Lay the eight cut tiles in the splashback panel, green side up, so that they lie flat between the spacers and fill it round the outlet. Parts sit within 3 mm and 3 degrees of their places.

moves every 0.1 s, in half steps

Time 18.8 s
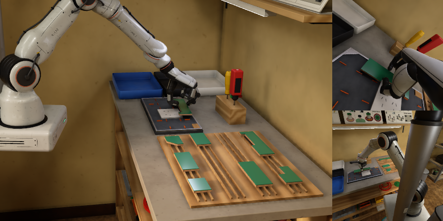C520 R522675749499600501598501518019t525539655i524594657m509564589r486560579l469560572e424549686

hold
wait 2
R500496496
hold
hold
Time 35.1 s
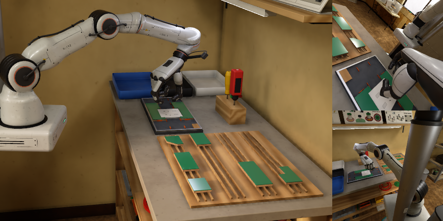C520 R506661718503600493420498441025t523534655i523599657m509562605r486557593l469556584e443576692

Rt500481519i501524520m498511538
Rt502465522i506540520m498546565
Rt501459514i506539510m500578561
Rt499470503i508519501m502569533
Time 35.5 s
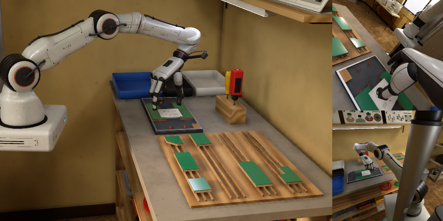C520 R506661718503600493420498441099t525501678i528640679m506602671r486557593l469556584e442576692

Rt497486498i506508498m502540508
Rt497494498i504504499m501519499
Rt498497499i502504499
hold
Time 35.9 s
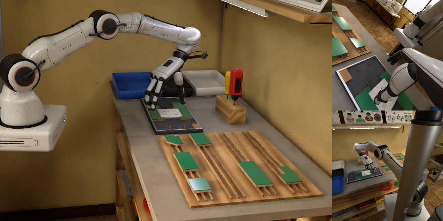C520 R506661718503600493420498441137t522485675i533649677m509648678r486557593l469556584e442576692

B508497500
B522491500
B536485500
B542483500
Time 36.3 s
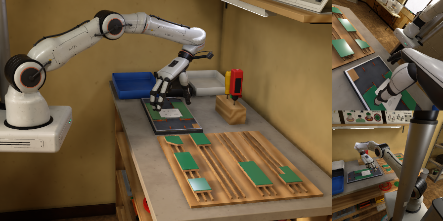C520 R514661714504600492420498441137t521484675i534649677m509649678r486557593l469556584e451575689

B541484500
B532487500
R494496500 B516493500
hold
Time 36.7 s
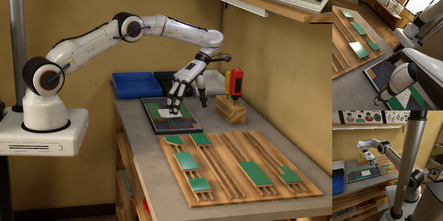C520 R529661709503600493420498441137t521484675i534649677m509649678r486557593l469556584e465575683

hold
hold
hold
hold
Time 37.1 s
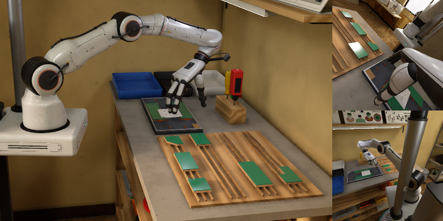C520 R528661709503600493420498441137t521484675i534649677m509649678r486557593l469556584e464575683

hold
R504490486500492500500t500501500i500496501m500498500
R511482470500484500500t500506501i500490501m500492500
R525482452502472500500t500511501i500485501m500487500
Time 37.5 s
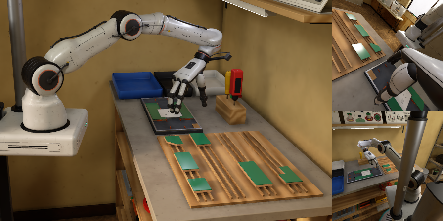C520 R529659706504600493423498436137t521486676i534644678m509647677r486557593l469556584e464573682

R537486433502458500500t500515501i500488500m500487500
R551486415500446500500t500513501i500489500m500487501
R558486401500438500500t500512500i500488500m500487500
R564488395500434500500t500512500i500488500m500488500
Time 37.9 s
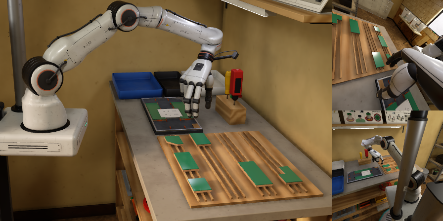C520 R540657690505600496453499412104t522503677i534627678m509630678r486557593l469556584e461563676

R566490395500432500500t500511500i500488500m500488500
R564494399500434500500t500511500i500488500m500488500
R562494399498434498500t500510500i500488500m500488500
R560496399498434498500t500509500i500488500m500488500
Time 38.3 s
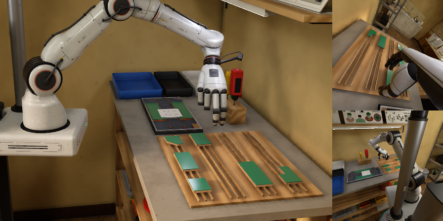C520 R555656668504600500503500400075t522517677i534612678m509614678r486557593l469556584e457552665

R558496397500434498500t500510500i500488500m500488500
R558500393500434498500t500509500i500495500m500488500
R560500393500434498500t500510500i500495500m500495500
R562502393500434498500t500504500i500499500m501500500
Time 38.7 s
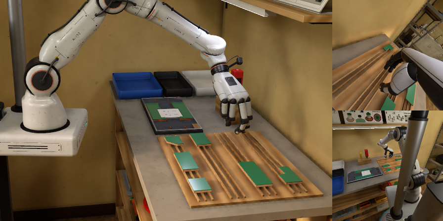C520 R568657647501600502551501414052t522528677i534602678m509600678r486557593l469556584e455546652

R562500395500434496500t500503499i500495499m500498499r500500499
R554500407500442496500t500501500i500498500m500497500r500500501
R547500419500452496500t500502500i500499500m500499500
R541500429500458496500t500508499i500497500m500498500r500500498l501500498
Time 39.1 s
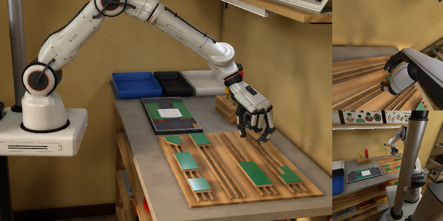C520 R581658627499600503584502445047t522531677i534598678m509599678r486557594l469556584e457547639

R535498439500464496500t500503500i500501500m500499500r499500500l501500500
R529500445500470496500t500504500i500498500m500497500r500500499
R527500448500470496500t500498500i500502500m500500501r500500501
R527504452500470498500t500499500m500501500r500500501
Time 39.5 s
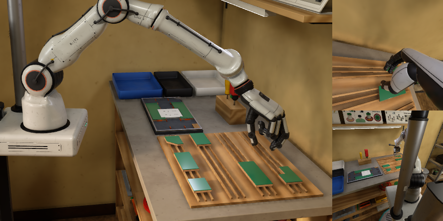C520 R587658615499600502595502469041t522536676i534597678m509597678r486557593l470556584e461551631

R531504449500470498500
R533508449502470498500
R533508449502468496500
R531510449500468496500
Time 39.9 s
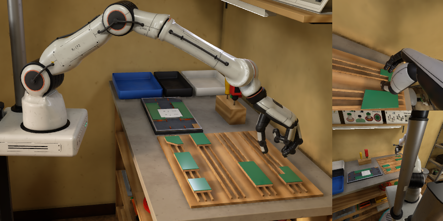C520 R595660604498600501600502492043t521534676i534599678m509599678r486557594l470556584e467560623

R531512447500468498500
R533518449502466498500
R527522460502472498500
R516522476502482498500
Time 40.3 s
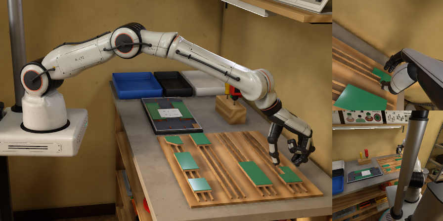C520 R601664594498600500599502516043t521534676i534599678m509599678r486557594l470556584e474576614

R506516488502492498500
R502506496502498498500
hold
hold
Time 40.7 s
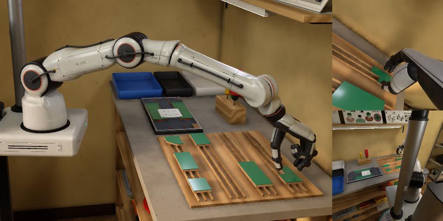C520 R603666592499600501598501520043t521534676i534599678m509599678r486557594l470556584e475581612

hold
R498510504
R500520506
R500522504
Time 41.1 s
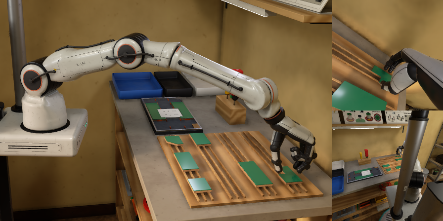C520 R603669592499600501598501520043t521534676i534599678m509599678r486557594l470556584e476582612

R500514502
R498510502
R498506502
R498504500
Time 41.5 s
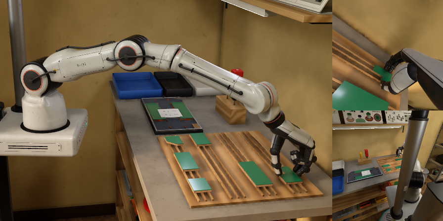C520 R603672593499600501598501520043t521534676i534599678m509599678r486557594l470556584e476583612

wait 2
Rt500502500i500498500m500498500
Rt500504500i500496500m500495500
Rm500500501
Rt500504500i500495500m500501500
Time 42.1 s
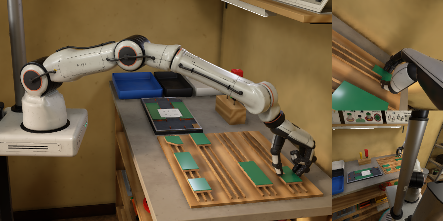C520 R603672592499600501598501520038t522537676i534595678m509597678r486557594l470556584e476583612

Rt500504500i500495500
hold
Rt499504500i500495500
Rt500502499i500498499m500498499
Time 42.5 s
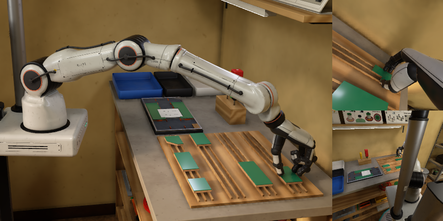C520 R603671592499600501598501520036t522539677i534593679m509599678r486557594l470556584e476583612

Rt500509498i499495499m500495499r500501497l500500498
Rt501516495i498492497m500492497r500500496l500500496
Rt501518496i498490498m500492498r500500496l501500496
Rt502518495r500500496l501501496
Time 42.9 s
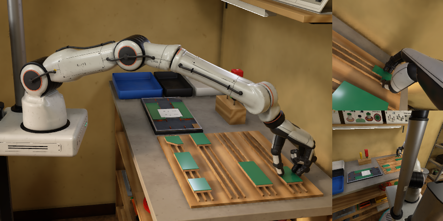C520 R603672592499600501598501520034t520539676i533592678m509597677r486557590l470556581e476583612

Rr500500496l501501496
Ri499491497r500501496
R496498502r500501496l500501497
R496482502r500501496l500501497
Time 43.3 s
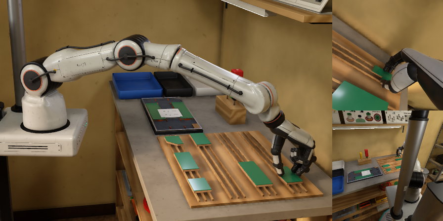C520 R603671592499600501598501520034t520540676i534592678m509597678r486558585l470558576e476583612

R494466504500504500500
R486456518500516500500r500501496l500501497
R473462538500530500500
R469470549498536500500
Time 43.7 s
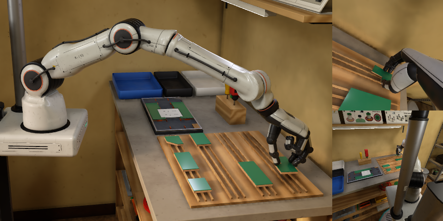C520 R599664598500600502600500504034t520540676i534592678m509597678r486558581l469559573e472571616

R469478547498536500500r499502499l500501499
R469484547498534500500
R471488545498532502500
R473492542498532502500r500502499
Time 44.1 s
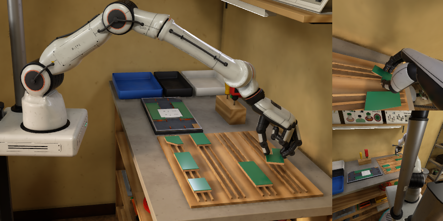C520 R594661607500600501598500478034t520540676i534592678m509597678r486560580l469560572e466558625

R473494542500534502500
R471492545500534502500
R471492547498534502500
R471492549498536502500
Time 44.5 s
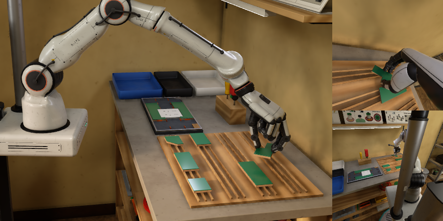C520 R588660617501600502589500454034t520540676i534592678m509597678r486561579l469560572e462552633

R467492557498542502500
R463492563498548502500
R457492571498556502500
R451492579498564502500
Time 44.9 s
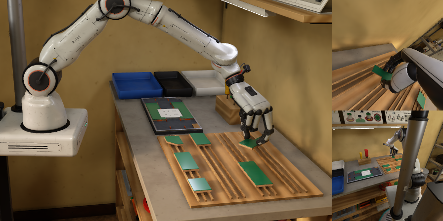C520 R580658631502600502564500423034t520540676i534592678m509597678r486561579l469560572e459549643

R445494585496568502500
R440494589498570502500
R438496589500570504500
R438496589500570504500
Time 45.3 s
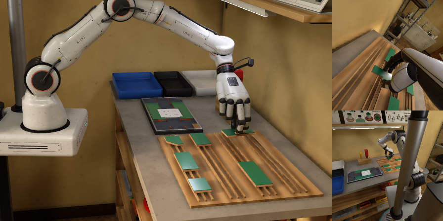C520 R567657649503600500516500401034t520540676i534592678m509597678r486561579l469560572e461552655

R442500587500570504500
R442504589500570504500
R442506589502570506500
R440506587502570504500
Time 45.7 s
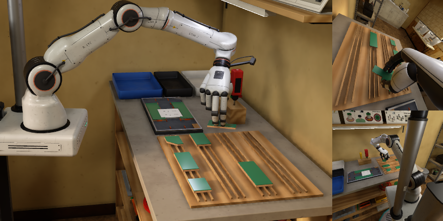C520 R555657668503600498463500407034t520540676i534592678m509597678r486561579l469560572e466563665

R439506585502572504500
R439506585502570504500
R441508585504568502500
R440512587504570502500
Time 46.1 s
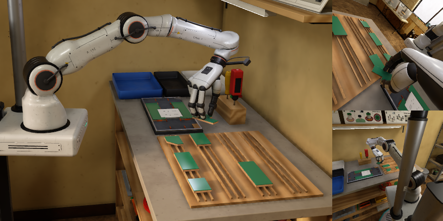C520 R542659687502600497421500438034t520540676i534592678m509597678r486561579l469560572e470574672

R441518583504570502500
R443522581504568502500
R449524565504556502500
R459524549504544502500
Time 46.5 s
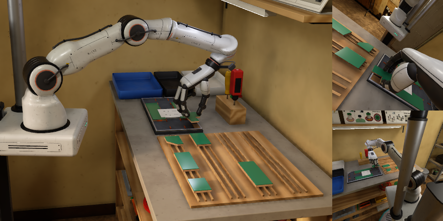C520 R530664702501600496402500480034t520540676i534592678m509597678r486561579l469560572e471577674

R474524528506528502500
R486524512506512502500
R494518500
hold
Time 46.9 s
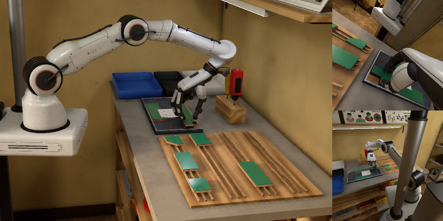C520 R528669705500600498401499489034t520540676i534592678m509597678r486561579l469560572e471577674

hold
hold
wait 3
R500498496
hold
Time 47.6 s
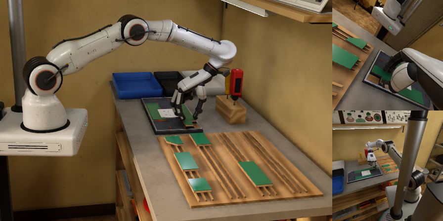C520 R528669705500600499401499489034t520540676i534592678m509597678r486561579l469560572e471577674

hold
hold
R498502500
R502504500500498500500
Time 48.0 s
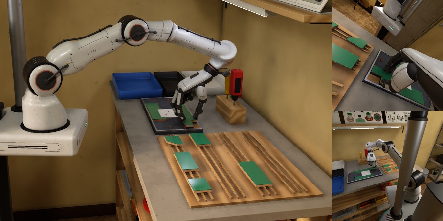C520 R528670705499600499401499489034t520540676i534592678m509597678r486561579l469560572e471577674

R502504498
R502502498
hold
R498500498
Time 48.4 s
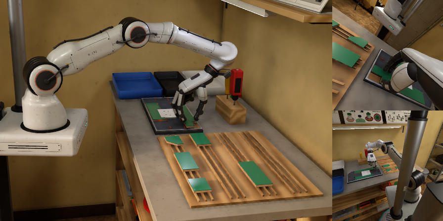C520 R529671705499600499401499488034t520540676i534592678m509597678r486561579l469560572e471579674

R498502496
R498502498
R498500498
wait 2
R498500498
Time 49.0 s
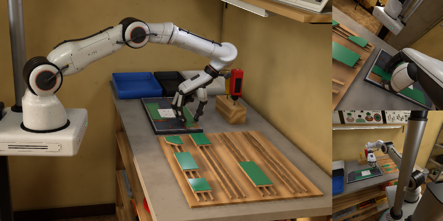C520 R529671705499600499401499488034t520540676i534592678m509597678r486561579l469560572e472579674

R498504498
hold
hold
hold
Rt503516496i499492498m499493497r499500501l501499501
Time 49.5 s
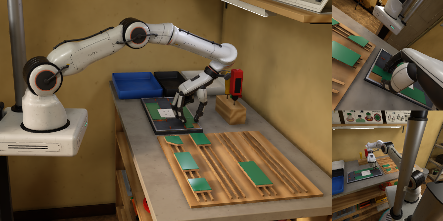C520 R529672705499600499401499488034t520540676i534592678m509597678r486561579l469560572e472579674

Rt502508498i499497499m499495498r499499502l501498505
Rt502500500i500502500m499498500r500498507l501497509
Rt502497500i500504500m500499500r500497508l501497510
R498490496
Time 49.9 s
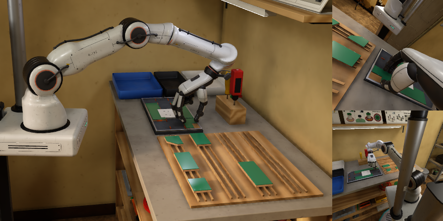C520 R529672705499600499401499488036t521538676i534595678m509597678r486558587l469556582e472579674

R498476494t501497500m500499500r500500503l501499504
R502466476t500499500r500500503
R507466448500498500500r500500503
R511472416500496500500r500500503
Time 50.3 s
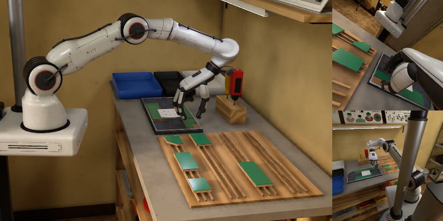C520 R530666698500600499401500487038t522537676i534596678m509596678r486558591l470555584e471575671

R514480392500494498500r500500502
R516488380500494498500r500499502
R514496384500494500500
R514502394498494500500
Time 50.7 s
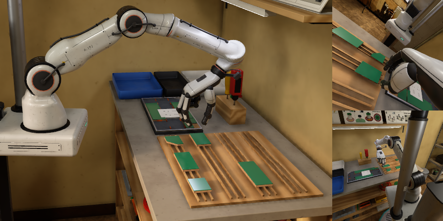C520 R534664673501600500402501482038t522537676i534596678m509596678r486557593l470555584e470567660

R512508410498494500500
R509512434
R505514458498498500500
R502510480
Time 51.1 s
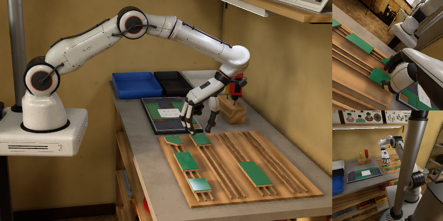C520 R536667660501600500402501480038t522537676i534596678m509596678r486557593l470555584e472567654

hold
hold
hold
R498512498t500498500i500503500m500503500
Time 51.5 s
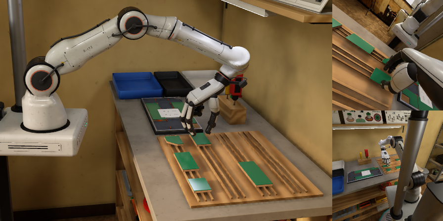C520 R536667660501600500402501480038t522537676i534596678m509596678r486557593l470555584e472567654

R500526498
R498524498i500502500
R498514498
hold
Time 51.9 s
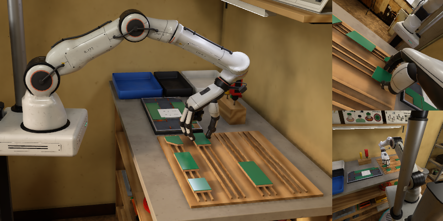C520 R536672660501600499402501480043t521535676i534599678m509599678r486557593l470555584e473569654

R498500498
hold
Rt500499501
Rt500502501i500497500m500497500
Rt500504500i500495500m500495500
Rt500506500m500495500
